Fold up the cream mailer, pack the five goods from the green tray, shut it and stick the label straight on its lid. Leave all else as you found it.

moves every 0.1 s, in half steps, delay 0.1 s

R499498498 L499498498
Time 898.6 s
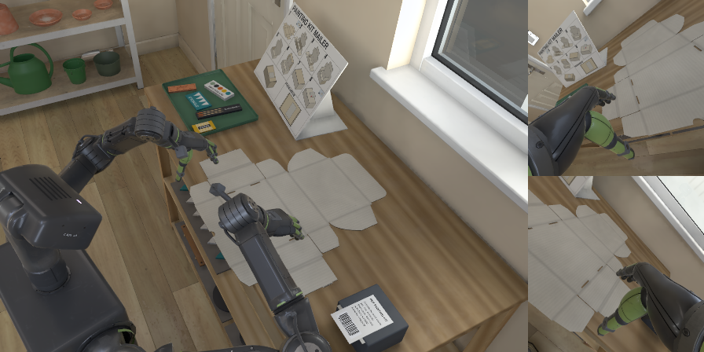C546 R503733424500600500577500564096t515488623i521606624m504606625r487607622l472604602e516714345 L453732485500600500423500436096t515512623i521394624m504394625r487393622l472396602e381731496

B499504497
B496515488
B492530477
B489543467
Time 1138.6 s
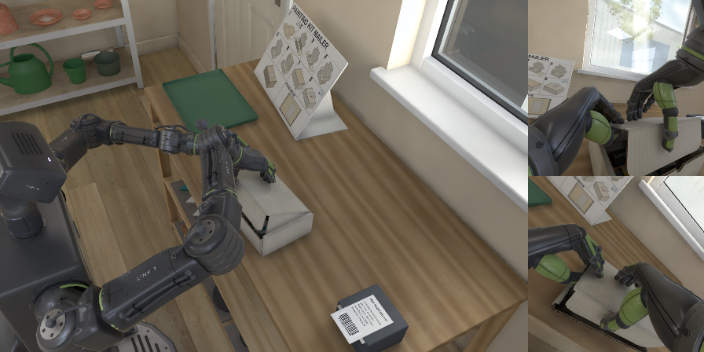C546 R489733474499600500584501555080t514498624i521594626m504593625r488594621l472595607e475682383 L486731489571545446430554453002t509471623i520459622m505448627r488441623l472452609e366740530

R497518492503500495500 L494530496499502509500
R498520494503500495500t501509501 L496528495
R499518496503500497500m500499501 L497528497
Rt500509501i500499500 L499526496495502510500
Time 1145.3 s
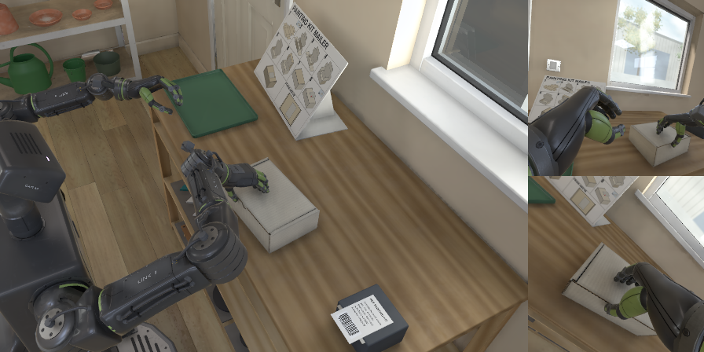C546 R485741471511599507582487555050t516524626i521587627m504593626r488596621l472596607e477682379 L434709524573543447433557453018t515470624i521437626m504437626r487436622l472434609e313722521

Rt501515494i500478497m500485499r500480500l501482503
Rt500503498i500490498m500491499r500479500l500479501
R504506499t499495501i500498501m500496500l499489500
R501494496500500500500t499491502i500504501m500499500r500496500l500496500
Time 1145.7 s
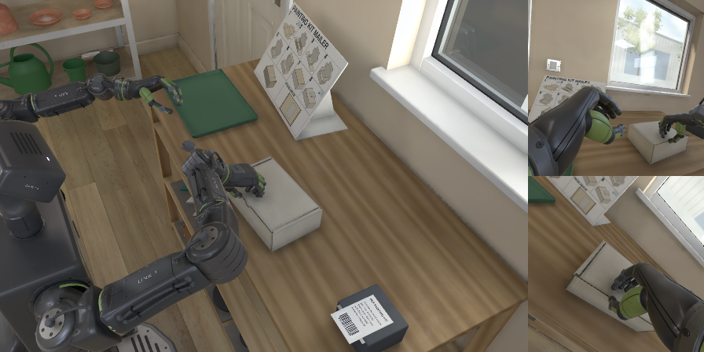C546 R485741471509599506582489556019t517536621i521564623m504576624r488572622l472573609e477683379 L434709524573543447433557453018t515470624i521437626m504437626r487436622l472434609e313722521

R497474492503500497500t498482503i500513502m500504501r500507500l500508500
R503436489506502492500t499477503i500518501m500508501r500513500l500513500
R511414475508504487500t499481502m500507501l500511500e487460467
R525434437511504482500m500504500e495468430
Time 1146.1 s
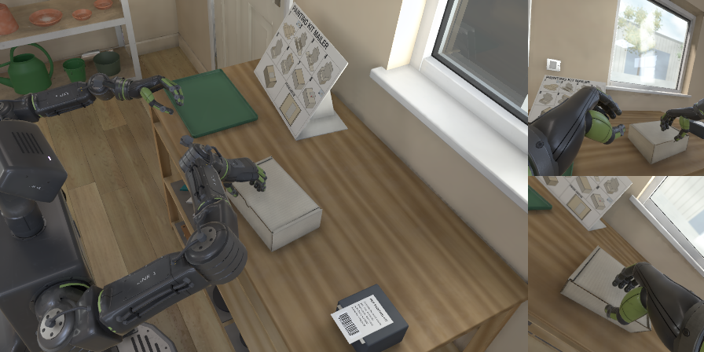C546 R486732470514599509582484554047t515517624i521579625m504581625r488580622l472583610e476680377 L435709524573543447432557453018t515470624i521437626m504437626r487436622l472434609e313722521

R540468400510504480500e507488396
R542490380511504482500e510506380
R539496377509504484500e504516374
R540500379508504485500e495526373
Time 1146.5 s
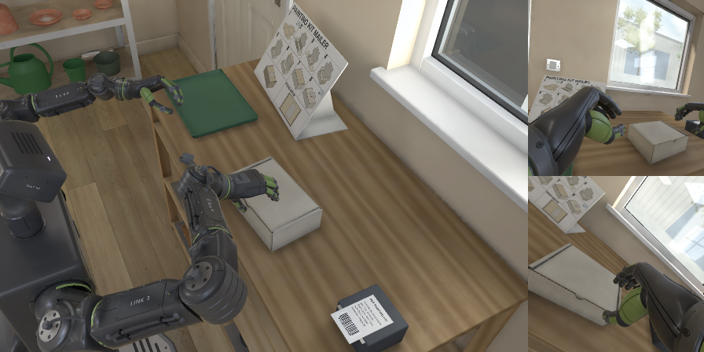C546 R494726448528595517580467550057t515510625i521583625m504583625r488584621l472586610e477677356 L435709523573543447432557453018t515470624i521437626m504437626r487436622l472434609e313722521

R540498381509504484500e486536372
R540496379509504484500e476548371
R539498377509504482500e462558369
R541500378509504482500
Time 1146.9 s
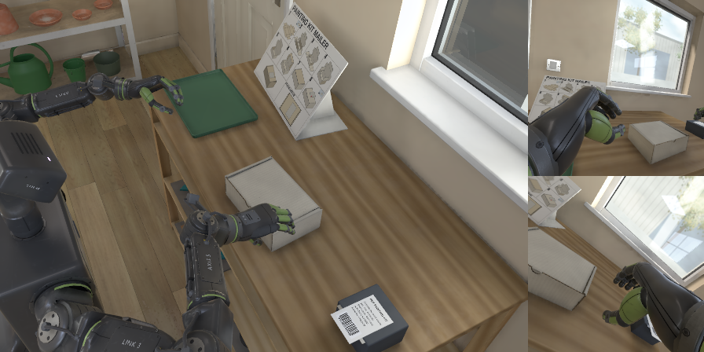C546 R505725419542588523576452544058t515510625i521583625m504583625r488584621l472586610e471688320 L435709524573543447433557453018t515470624i521437626m504437626r487436622l472434609e313722521

R544500380508504485500
R545500377508506485500
R543500376509506484500
R543502378509504484500
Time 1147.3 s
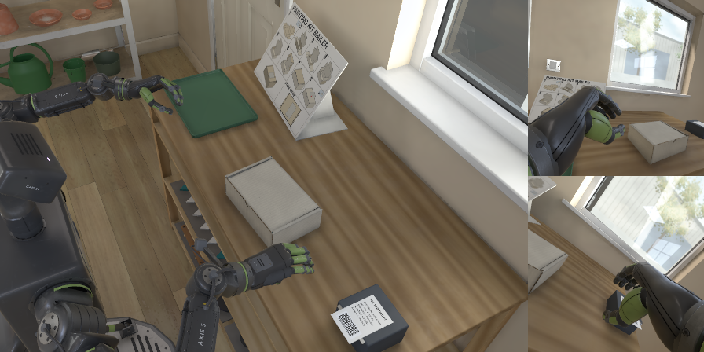C546 R513725396552581527572442539058t515510625i521583625m504583625r488584621l472586610e461703301 L435709523573543447433557453018t515470624i521437626m504437626r487436622l472434609e313722521

R543506384509504484500
R542518393509504484500e409582455
R537534409508504487500e426568474
R524558446504504492500e451546487
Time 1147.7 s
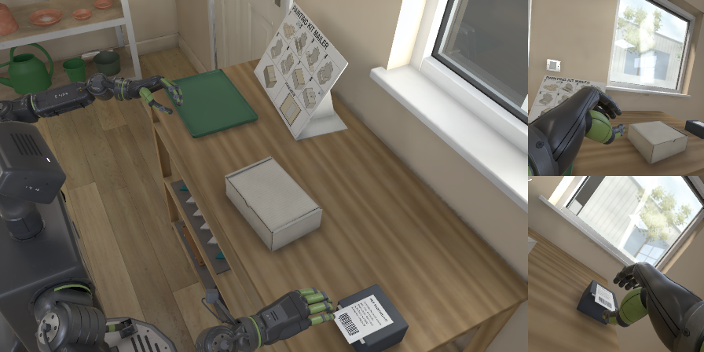C546 R524728370562572531564430532058t515510625i521583625m504583625r488584621l472586610e437726285 L434708523573543447433557453018t515470624i521437626m504437626r487436622l472434609e313722521

R516576478501502497500e475520494
R526566502e509494503
R537544515500500500500e534470508
R530520515e535472511
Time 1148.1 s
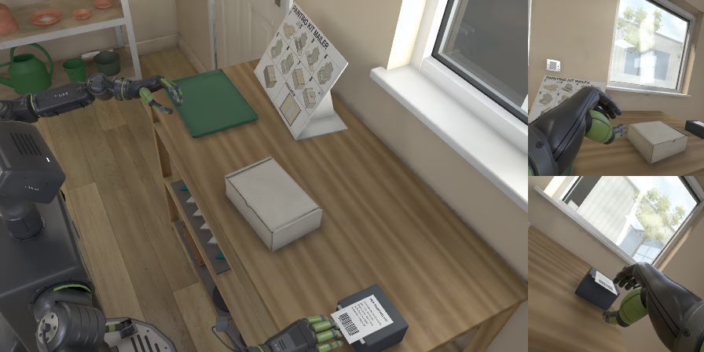C546 R529742369564571531564429531058t515510625i521583625m504583625r488584621l472586610e437726285 L434709523573543447433557453018t515470624i521437626m504437626r487436622l472434609e313722521

R516504509e518480504
hold
R502498499
hold
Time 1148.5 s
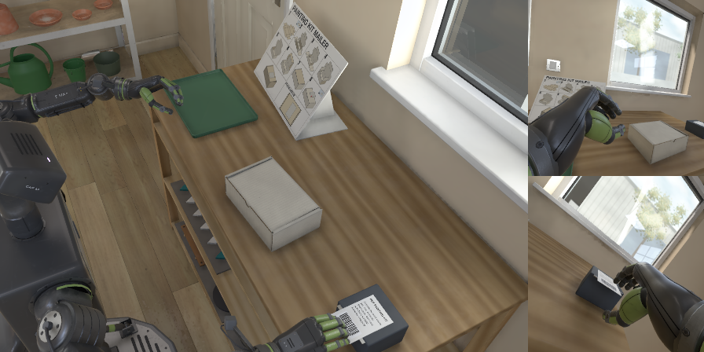C546 R531742370564571531564429531058t515510625i521583625m504583625r488584621l472586610e440724286 L435709523573543447433557453018t515470624i521437626m504437626r487436622l472434609e313722521

hold
hold
hold
R501500504
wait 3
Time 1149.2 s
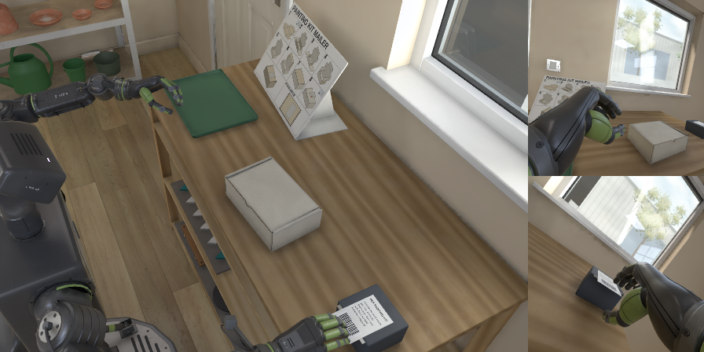C546 R531742370564571531564429531058t515510625i521583625m504583625r488584621l472586610e440723286 L435709523573543447433557453018t515470624i521437626m504437626r487436622l472434609e313722521

R515500512t500512500i500489500m500488500r500488500l500489500
R529500522t501512499i500494500m500497500r500494500l500494500
R535500522t500505500i500496500m500497500r500497500l500498499
R533500516t500504500i500495500m500495500r500496500l500498499
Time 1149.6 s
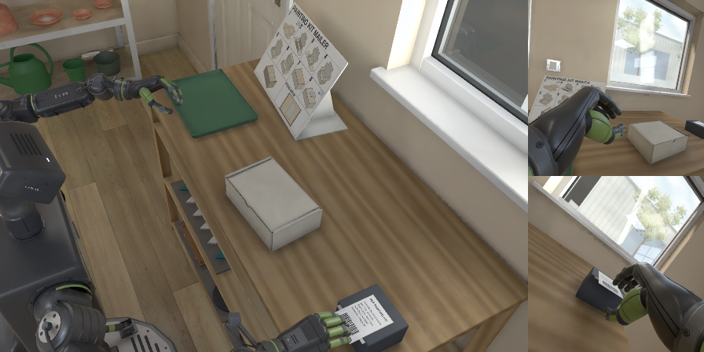C546 R534742372564571531564429531043t515518625i521576625m504576625r488576622l472578610e444721288 L434708523573543447433557453018t515470624i521437626m504437626r487436622l472434609e313722521

R532498513t501512498i500492499m500494499l500495500
R529496511t500503500i500496500m500496500r500496500l500495500
R518498509t501510498i500495499m500497499r500498500l500497500
Rt499495501i500501501m500499501
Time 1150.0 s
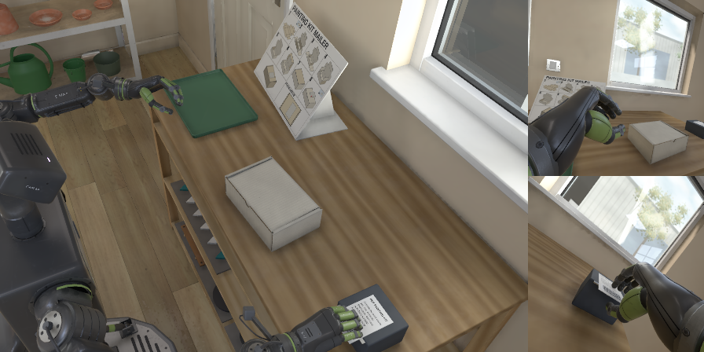C546 R541742376563571531564429531030t516526624i521570625m504573625r488573622l472575609e451715292 L435709523573543447433557453018t515470624i521437626m504437626r487436622l472434609e313722521

Rm500499500
hold
hold
hold
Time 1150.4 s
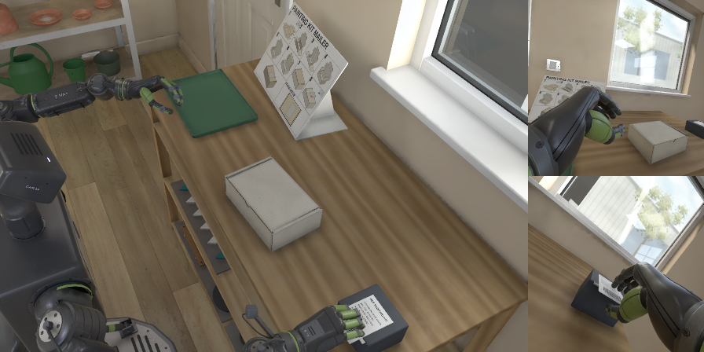C546 R542742376564571531564429531034t515522624i521571626m504572625r488572622l472574609e452715292 L435709523573543447433557453018t515470624i521437626m504437626r487436622l472434609e313722521

Rt500505500i500494500m500496500r500495500l500495500
hold
Rt500505500i500494500m500496500r500495500l500495500
Rt500505500i500494500m500495500r500495500l500495500
Rt500505500i500494500r500495500l500495500
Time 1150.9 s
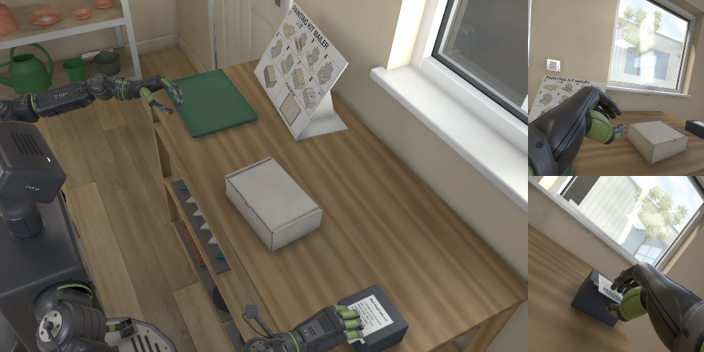C546 R542742376564571531564429531024t515527624i521565626m504568625r488567622l472569609e451715292 L435709523573543447433557453018t515470624i521437626m504437626r487436622l472434609e313722521

Ri500494500m500496500r500495500l500495500
Rt500504500i500494500m500495500r500495500l501495500
Rt500505500i500494500r500495500l501495500
Rt500505500i500493500m500495500r500495500l500495500
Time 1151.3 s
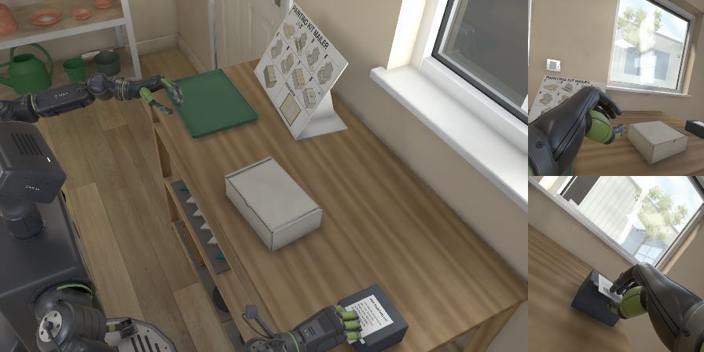C546 R542742376564571531564429531012t515532625i521558626m504562625r488561622l472563609e451715292 L435709523573543447433557453018t515470624i521437626m504437626r487436622l472434609e313722521

Rt500505500i500496500m500495500r500495500l500495500
Rt500506499i500499499m500495500r500495500l500495500
Rt500502499m500495500r500495500l500495500
Rt500501499m500498500r500496500l500496500
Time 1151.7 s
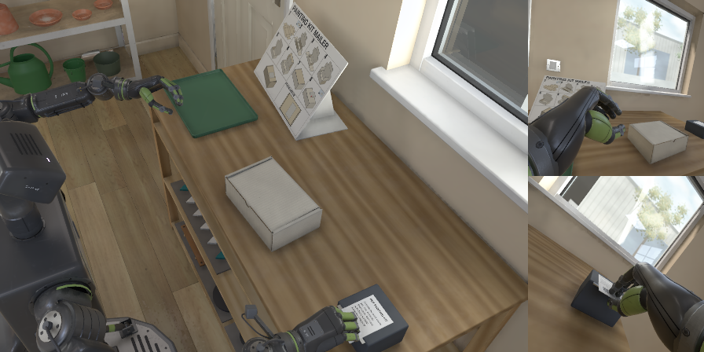C546 R541742376564571531564429531007t515535625i521556626m504557625r488554622l472556609e451715292 L434709523573543447433557453018t515470624i521437626m504437626r487436622l472434609e313722521

Rt501508497i500492498m500499499r500495500l500495500
Rt501510497i500492498m500499499
Rr500498499
R502504499r500497499
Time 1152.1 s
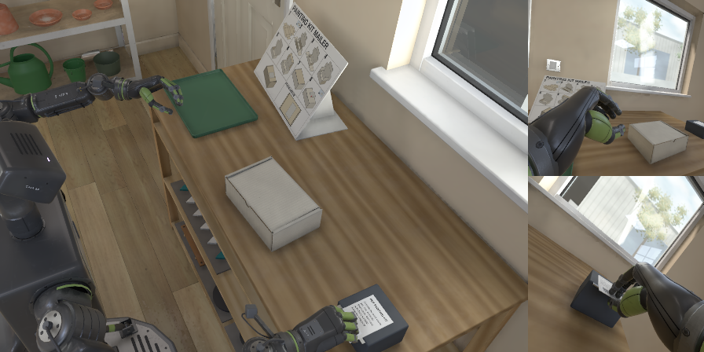C546 R541741376564570531563429531004t515535624i521554626m504555625r487552623l472551609e451715292 L434709523573543447433557453018t515470624i521437626m504437626r487436622l472434609e313722521

Ri499493498
Rt501510498r501497498
Rt501511497i499492497m500499499r501496498
Rt501512497
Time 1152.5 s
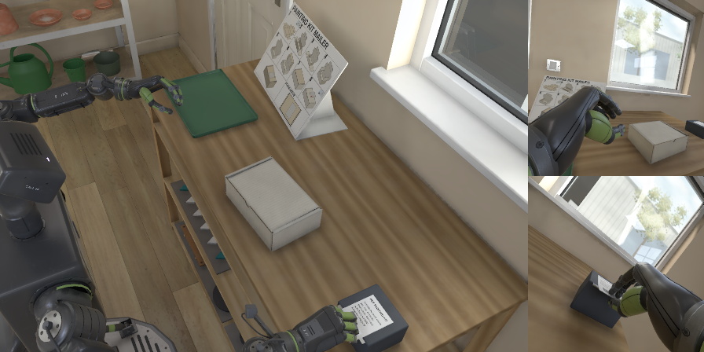C546 R541741376564570531563429531003t515537624i521554626m504555625r487552622l472551609e451715292 L434709523573543447433557453018t515470624i521437626m504437626r487436622l472434609e313722521

Rt501512496i499490496m500498499r500497498
Rt501513495
hold
Rt502514495i500488495m500498499
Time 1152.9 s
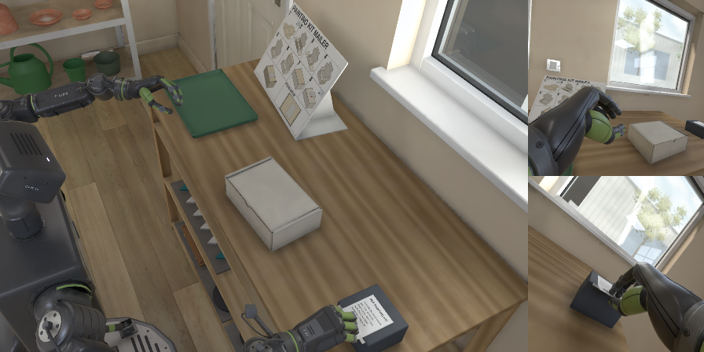C546 R541741376564570531563429531001t515538624i520554626m504555624r487552622l472551609e451715292 L434709523573543447433557453018t515470624i521437626m504437626r487436622l472434609e313722521

hold
hold
R500500500
R497488499
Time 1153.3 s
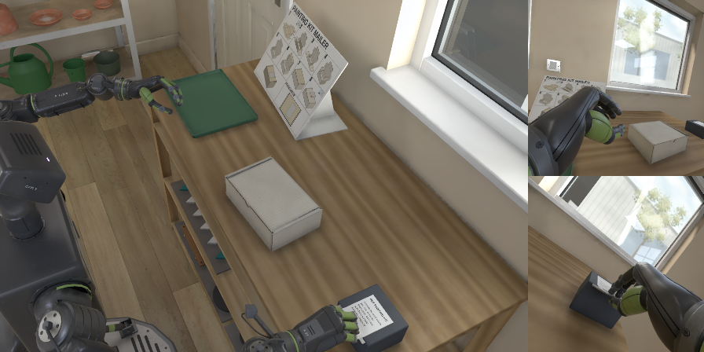C546 R541741376564570531563429531000t515540623i522554626m504555624r487552622l472551609e451715292 L434709523573543447433557453018t515470624i521437626m504437626r487436622l472434609e313722521

R493474498i498487495m500497499r501496498
R489458497 L500498500
R479440494t501511496i498488495r501499500
R474430492501498497500
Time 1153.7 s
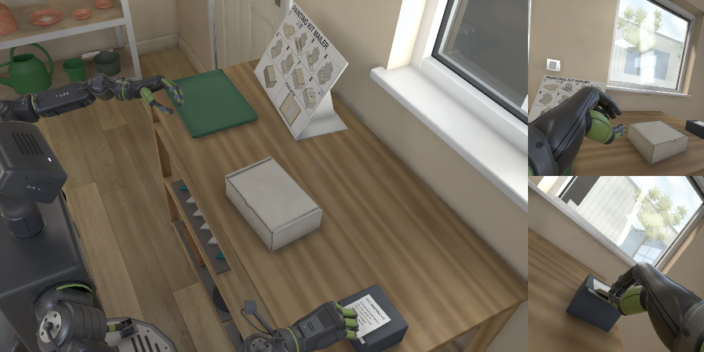C546 R540736375564571531564429531000t515541623i521551625m504554624r488549620l472551609e450716291 L435709523573543447432557453018t515470624i521437626m504437626r487436622l472434609e313722521

R465422491504498494500
R458424493506498492500
R456444525506496487500
R458468565506496487500
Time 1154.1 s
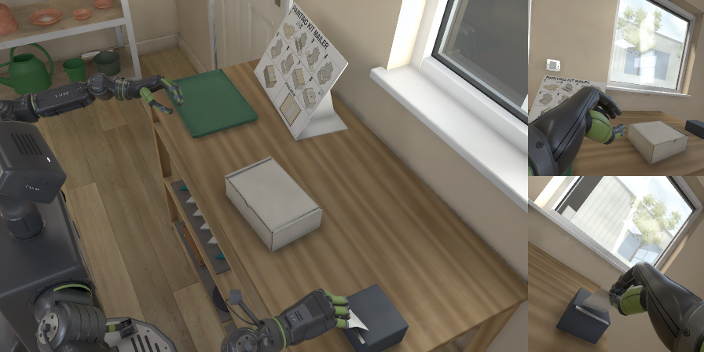C546 R532718374567566534559425529000t515541623i521551625m504554624r488550621l472551609e444719288 L435708523573543447433557453018t515470624i521437626m504437626r487436622l472434609e313722521

R465484590506496487500
R469494597507496489500
R467496602507496489500
R465494604507498489500
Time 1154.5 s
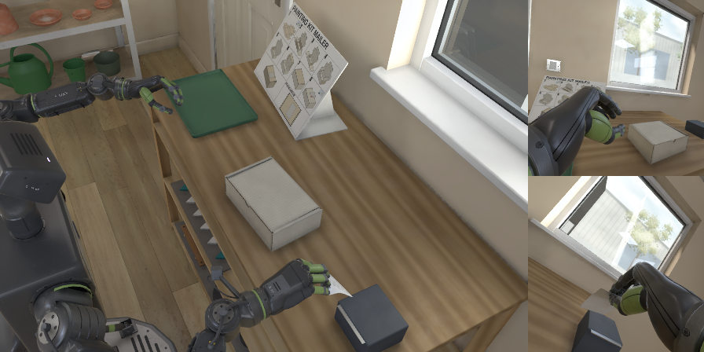C546 R525715391571559538552419528000t515541623i521551625m504554624r488550621l472551609e453712293 L435709523573543447433557453018t515470624i521437626m504437626r487436622l472434609e313722521

R468498606507498489500
R469502603505496490500
R472504600505496490500
R476504599506496487500e562472610
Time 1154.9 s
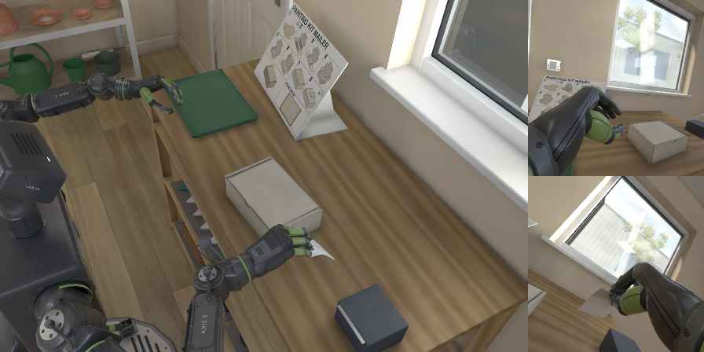C546 R516714416575550543544414524000t515541623i521551625m504554624r488550621l472551609e473701316 L435709524573543447433557453018t515470624i521437626m504437626r487436622l472434609e313722521

R477502601506498487500
R475498601507498489500
R471498601505496490500e535496617
R468500599505496490500e524496621
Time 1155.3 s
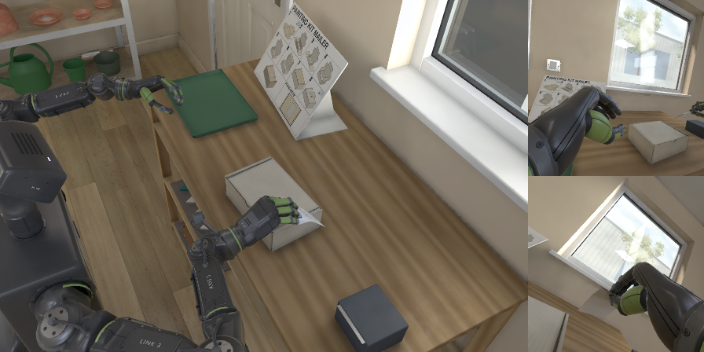C546 R511714439578542547536409521000t514541623i521551625m504554624r488550621l472551609e483698341 L435709524573543447433557453018t515470624i521437626m504437626r487436622l472434609e313722521

R466502600507498489500i499490496m501496498e517504621
R467506597507498489500e508514618
R474516580505496490500e501516592
R483524556504498492500
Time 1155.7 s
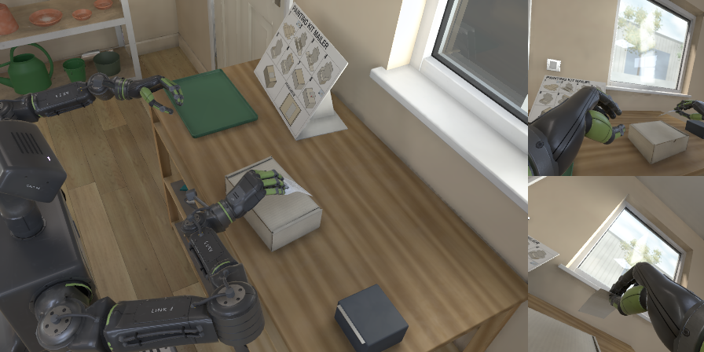C546 R505715459580534550529406518000t515541623i521551625m504554624r488550621l472551609e485699361 L435709524573543447433557453018t515470624i521437626m504437626r487436622l472434609e313722521

R492520528
R498510507
hold
R499498496500498500500
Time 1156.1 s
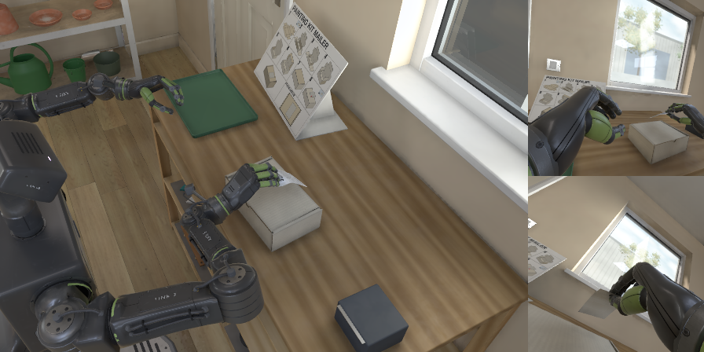C546 R502719467580531551526405516000t515541623i521551625m505554624r488550621l472551609e485703371 L435709524573543447432557453018t515470624i521437626m504437626r487436622l472434609e313722521

R499498498
hold
hold
hold
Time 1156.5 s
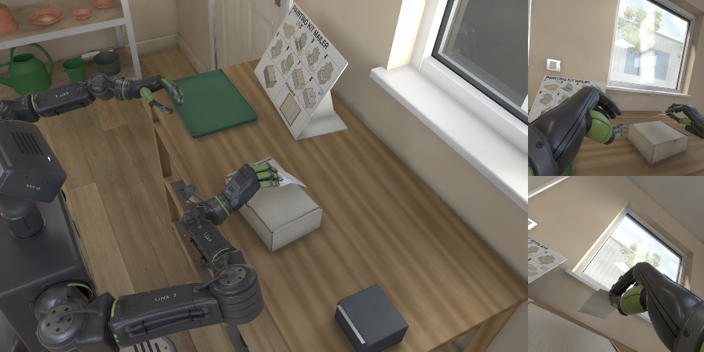C546 R502719467580531552526405517000t515541623i521551625m505554624r488550621l472551609e485703370 L435709524573543447432557453018t515470624i521437626m504437626r487436622l472434609e313722521

R501496496
R500496494
hold
hold
hold
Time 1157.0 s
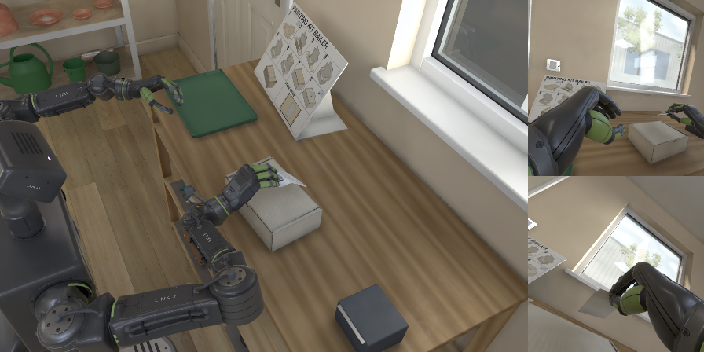C546 R502719466580531552526405517000t515541623i521551625m505554624r488550621l472551609e485703370 L435709524573543447433557453018t515470624i521437626m504437626r487436622l472434609e313722521

hold
Le496492499
Le496484499
hold
Re500500500 Le497484499
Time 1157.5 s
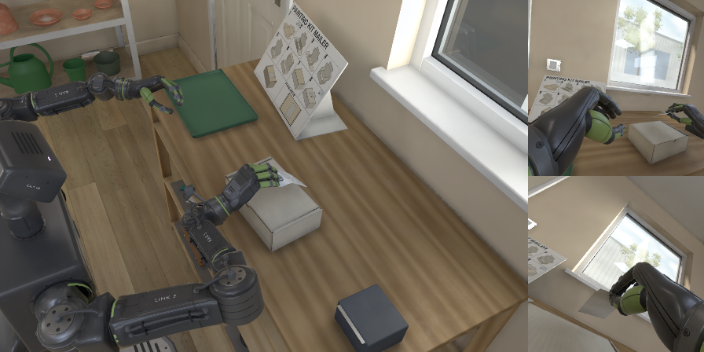C546 R502719466580531552526405517000t515541623i521551625m505554624r488550621l472551609e485703370 L435709524573543447432557453018t515470624i521437626m504437626r487436622l472434609e313720521

hold
Re500500500 Le497482499
hold
Re500500500 Le497480499
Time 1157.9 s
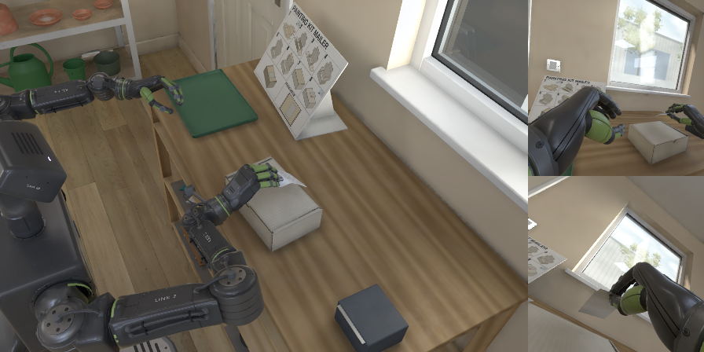C546 R502719466580531552526405517000t515541623i521551625m505554624r488550621l472551609e485703370 L435709524573543447432557453018t515470624i521437626m504437626r487436622l472434609e312716521

hold
Le499482496
Le499480496
Le499478496
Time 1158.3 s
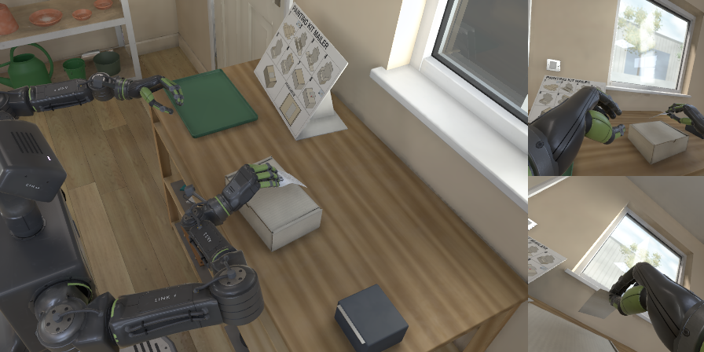C546 R502719466580531552526405517000t515541623i521551625m505554624r488550621l472551609e485702370 L435709524573543447433557453018t515470624i521437626m504437626r487436622l472434609e312712521

hold
Le501482497
Le499476496
Rt503511496
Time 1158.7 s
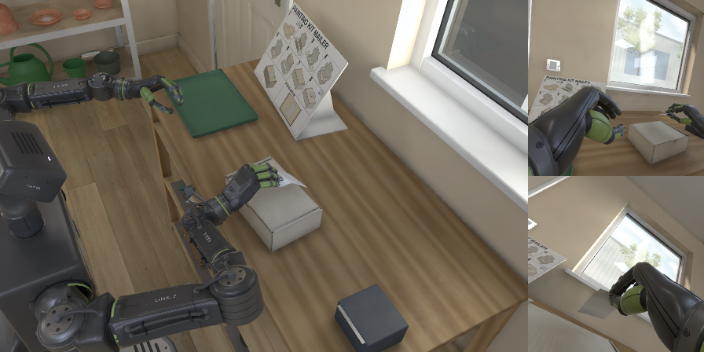C546 R502719466580531552526405517000t515541623i521551625m505554624r488550621l472551609e485703370 L435709524573543447432557453018t515470624i521437626m504437626r487436622l472434609e311708520

Le501480497
Le501470496
hold
Le501476496
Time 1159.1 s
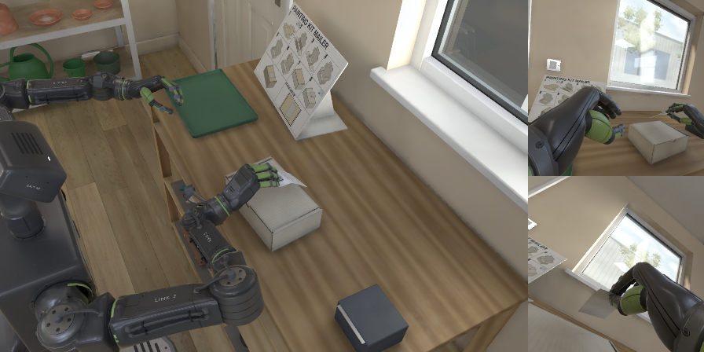C546 R502719466580531552526405517000t515541623i521551625m505554624r488550621l472551609e485703370 L435709524573543447432557453018t515470624i521437626m504437626r487436622l472434609e312704519

Le503472495
Lt500499500i500501500m500501500r500502500l500501500e503472495
R497506497503502501500 L510498492506502506500t501497499i500502499m500502499
R494516496508504504500 L527500487516506516500t501491498i500505499m500503499
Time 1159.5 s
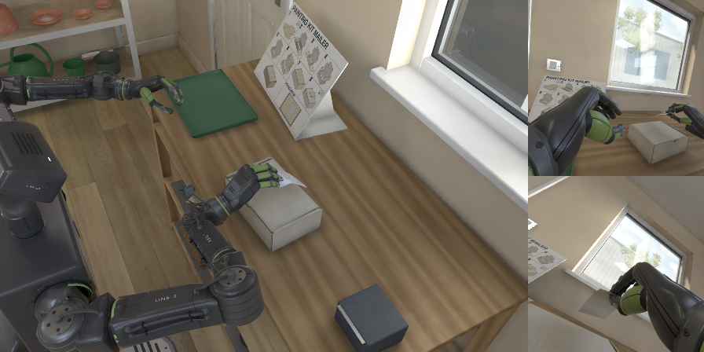C546 R502719466580531551526405516000t515541623i521551625m505554624r488550621l472551609e485704370 L436709523572545447431557455017t515469624i521438625m504437625r487437622l472435609e313697519

R492524496511504507500 L540500482520510521500t500499500i501500500m500501500
R494526496511504507500e501522515 L546502480523510524500i500499501
R494526496511504507500e499520517 L551502476526510527500
R494522496510504505500 L559500474529512528500i500499500m500499500
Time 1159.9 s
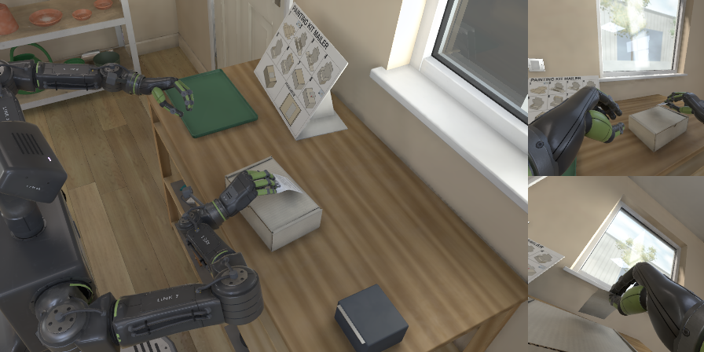C546 R501724466580531551531405509000t515541623i521551625m505554624r488550621l472551609e485708373 L443710520560563451420551467014t515467624i521438626m504438625r487438622l472435609e321688520

R494518496506502504500 L566502471531514530500e599404481
R495518497502500506500 L572508469534516533500e614410468
R495518497497498509500 L573508467537516536500t500501500e623412450
R494518496492498513500 L569508462537516536500e620428443
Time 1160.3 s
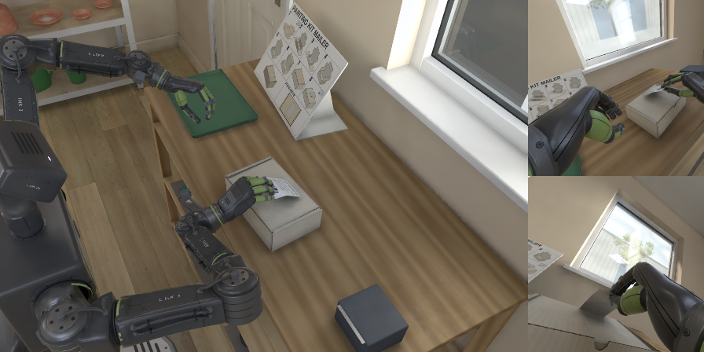C546 R500730466579534551536407506000t515541623i521551625m505554624r488550621l472551609e485712374 L459713514533588466406531491015t515468624i521438625m504438625r487438622l472435609e350662513

R494514494491498516500 L564506464535514535500e607460460
R492512494491496516500 L561508467532514532500e590502493
R492514496489496518500 L561508469529514528500e585536520
R494516496489498518500 L559510469525514523500e582556531
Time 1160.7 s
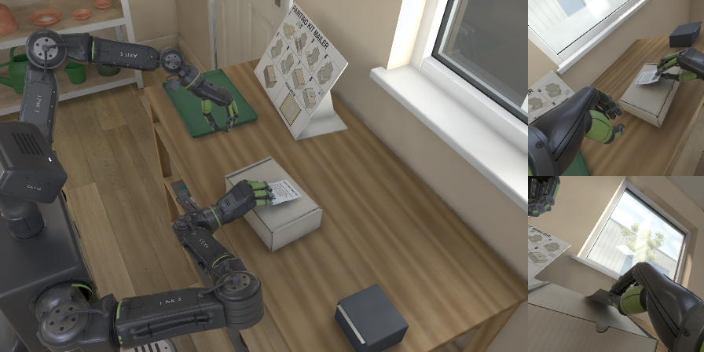C546 R498733465573545550546412513000t515541623i521551625m505554624r488550621l472551609e486711373 L471716508509598484401510506016t515469624i521438625m504438625r487438622l472435609e367658508

R498514494489498518500 L542506480517510513500e559548525
R498510494492498513500 L518500492508504504500e525524513
hold
hold
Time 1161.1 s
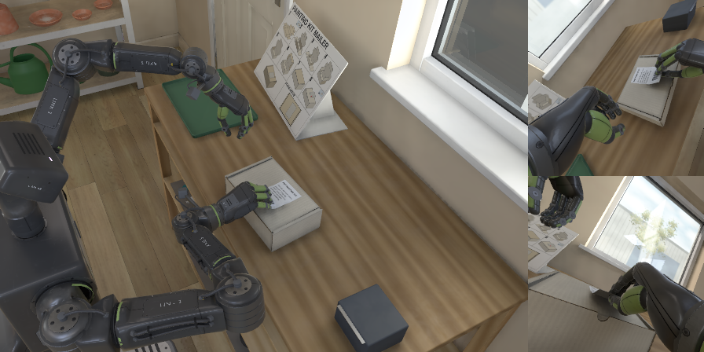C546 R498737464567557548555419519000t515541623i521551625m505554624r488551621l472551609e486710370 L478717506499600493401500512016t515469624i521438625m504438625r487438622l472435609e379667513

hold
Rt503510496r500497499
hold
L499498496
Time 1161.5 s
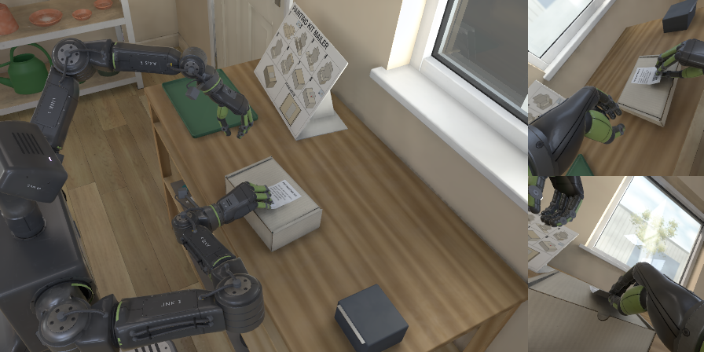C546 R498737464567557548555419519000t515540623i521550625m505554624r488550621l472551609e486711370 L478717506499600493401500512016t515469624i521438625m504438625r487438622l472435609e379667513

L497498497
L497496497
hold
hold
